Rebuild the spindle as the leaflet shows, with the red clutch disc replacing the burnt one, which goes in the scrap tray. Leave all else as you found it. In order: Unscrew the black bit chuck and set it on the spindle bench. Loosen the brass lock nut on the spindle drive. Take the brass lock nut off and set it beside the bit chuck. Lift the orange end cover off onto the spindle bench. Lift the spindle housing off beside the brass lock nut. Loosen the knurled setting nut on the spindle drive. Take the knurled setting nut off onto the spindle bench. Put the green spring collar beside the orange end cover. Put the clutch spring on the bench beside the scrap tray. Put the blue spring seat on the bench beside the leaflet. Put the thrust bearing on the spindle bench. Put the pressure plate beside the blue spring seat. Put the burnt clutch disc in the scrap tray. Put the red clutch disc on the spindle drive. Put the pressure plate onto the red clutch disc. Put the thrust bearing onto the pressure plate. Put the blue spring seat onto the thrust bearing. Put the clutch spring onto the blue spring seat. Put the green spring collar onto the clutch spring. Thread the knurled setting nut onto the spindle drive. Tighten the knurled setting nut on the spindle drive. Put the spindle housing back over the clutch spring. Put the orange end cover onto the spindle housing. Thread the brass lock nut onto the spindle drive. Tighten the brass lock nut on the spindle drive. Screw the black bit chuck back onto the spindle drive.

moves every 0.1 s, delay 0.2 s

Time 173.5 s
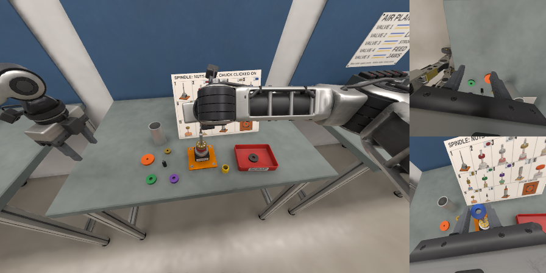C546 R495570340485564575598500520034e575538302 L406586315500600500510500599058e372525252 E500546

R500503500
R500503501
R500504501
R500504500
R500503500
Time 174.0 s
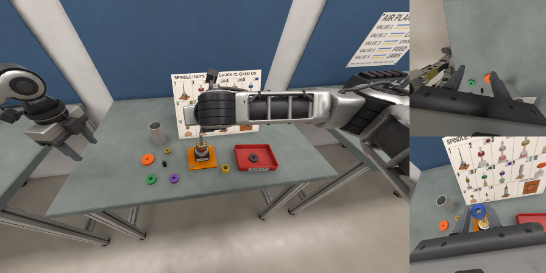C546 R495572340485564575598500520034e575540302 L406586315500600500510500599058e372525252 E500546

hold
hold
hold
R500512499500500499500
R500523499
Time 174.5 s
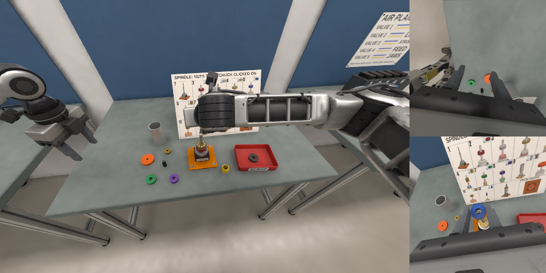C546 R495573340485564575598500520034e575540302 L406586315500600500510500599058e372525252 E500546

R500525499
R500520500
R500513500
R500506500
hold
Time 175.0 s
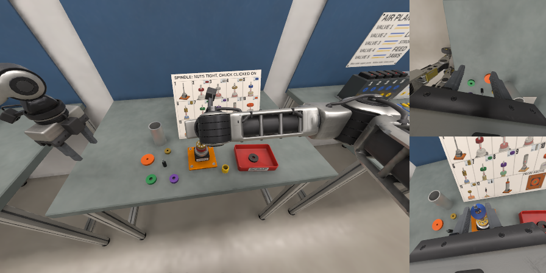C546 R495584340485564575598500520034e575545301 L406586315500600500510500599058e372525252 E500546

R500500500
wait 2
R499501500
R499503500
R499505500
R499505499
R500505499
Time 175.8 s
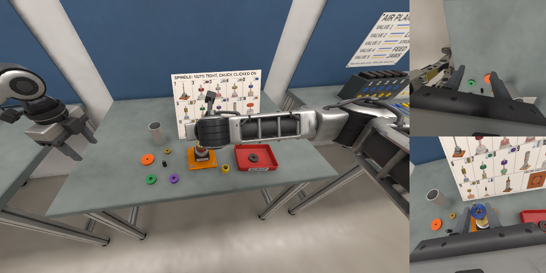C546 R495585340485564575598500520034e575546301 L406586315500600500510500599058e372525252 E500546

R500505499
R500505500
R500505500
R500505500
R500505500
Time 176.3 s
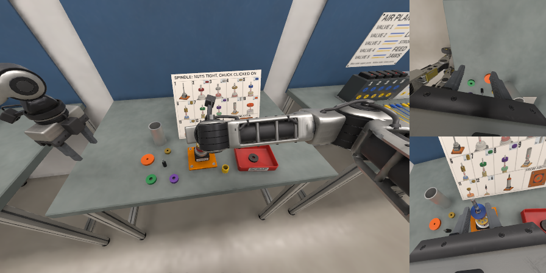C546 R495588340485564575598500520034e575548301 L406586315500600500510500599058e372525252 E500546

R500504500
R500506500
R500500500
hold
hold
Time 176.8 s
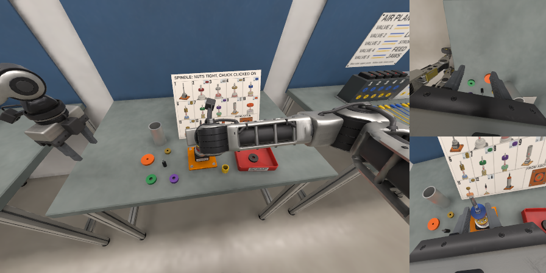C546 R495590339485564575598500520034e575549300 L406586315500600500510500599058e372525252 E500546

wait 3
R500500500
R501501501
hold
R501501501
R500502501
R500502500
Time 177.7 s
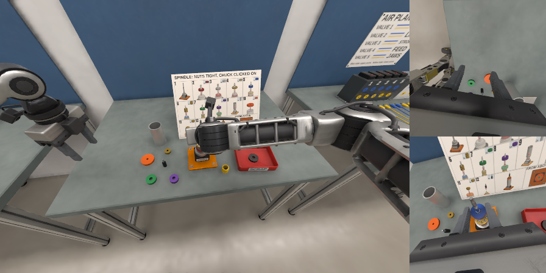C546 R495589340485564575598500520034e575548300 L406586315500600500510500599058e372525252 E500546

R500502500
R500503499
R500503499
hold
hold
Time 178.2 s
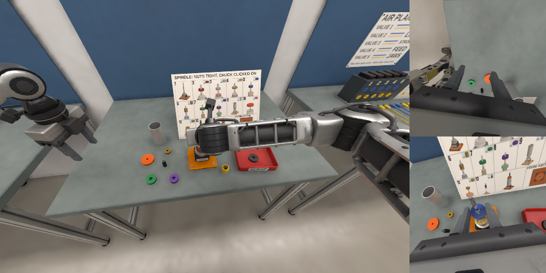C546 R495590340485564575598500520034e575549300 L406586315500600500510500599058e372525252 E500546

hold
R500512500
R500523501
R500525501
R500520500500500501500
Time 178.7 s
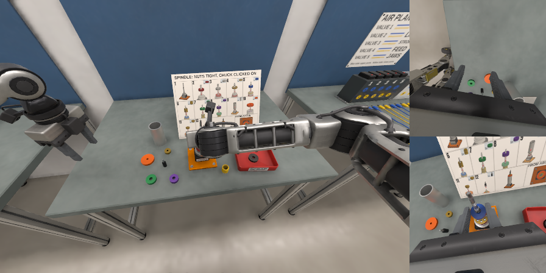C546 R495595340485564575598500520034e575552300 L406586315500600500510500599058e372525252 E500546

R500513500
R500506500500500500519
hold
hold
hold
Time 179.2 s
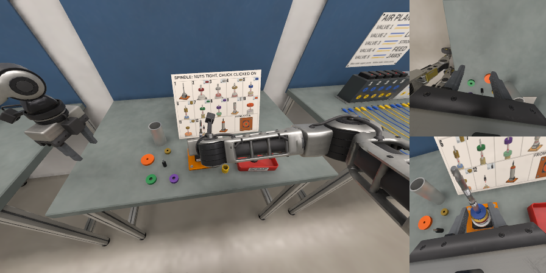C546 R495601340485564575598500520053e574555299 L406586315500600500510500599058e372525252 E500546

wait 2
R504494487
R509490474500502500504
R519496471500503500500
R528507476500504500497
R538517481500504500500
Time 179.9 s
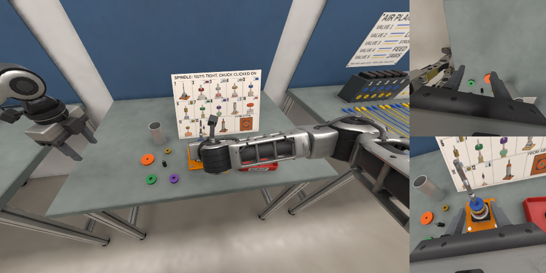C546 R499599331486564575598500518057e578555298 L406586315500600500510500599058e372525252 E500546

R543525485500504500500
R538531489500505500500
R528531492500504500500
R515524496
R505515499
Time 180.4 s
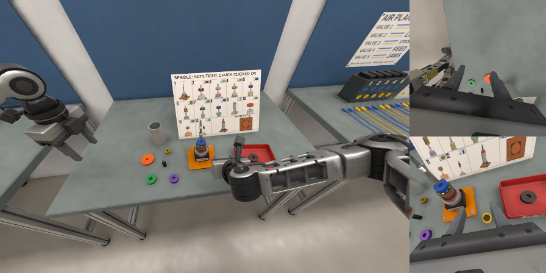C546 R518612324492564576600501510054e592560288 L406586315500600500510500599058e372525252 E500546

R501507500
R500504500
hold
hold
hold
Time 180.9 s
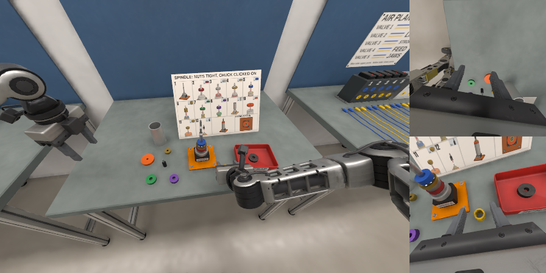C546 R519617323492564576600500510054e593562287 L406586315500600500510500599058e372525252 E500546

R499513500
R499524501
R500520501
R499508500
hold
hold
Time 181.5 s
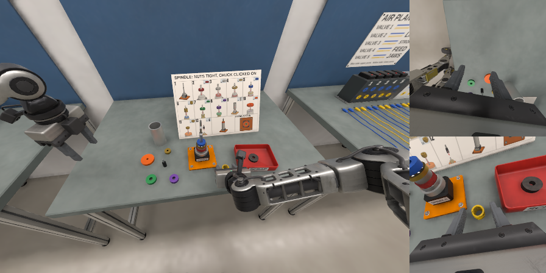C546 R519624324492564576600500510054e591565286 L406586315500600500510500599058e372525252 E500546

R501500500500500500460
hold
hold
hold
hold
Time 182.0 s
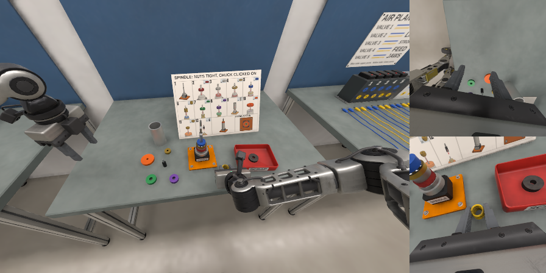C546 R519624324492564576600500510027e592565286 L406586315500600500510500599058e372525252 E500546

hold
R500494500
R499486500500500499500
R497471502500499499500
R494457504500498500500e502478510
R491450507499498500500e500473513
R487449510500498500500e495474514
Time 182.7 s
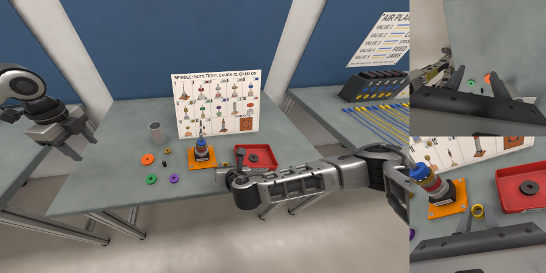C546 R518615324492564576599500511027e592560288 L406586315500600500510500599058e372525252 E500546

R482449512500498500500
R479450514500497500500
R478451516500497500500
R477451517500498500500
R475454517500498500500
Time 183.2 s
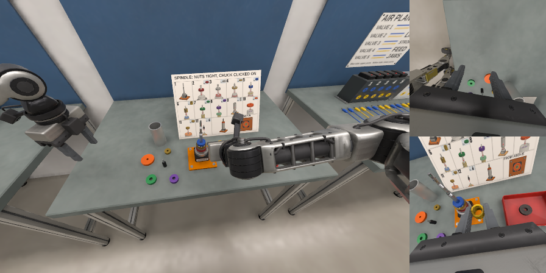C546 R510588330488565575599500516027e587546296 L406587315500600500510500599058e372525252 E500546

R474460517500497500500
R476472515
R481484512
R489495507501499500500
R497502503
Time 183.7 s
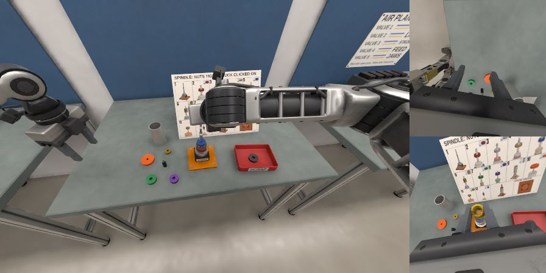C546 R497568339486565575598500519027e576536302 L406587315500600500510500599058e372525252 E500546

R501504501
R501504500
hold
R500501500
hold
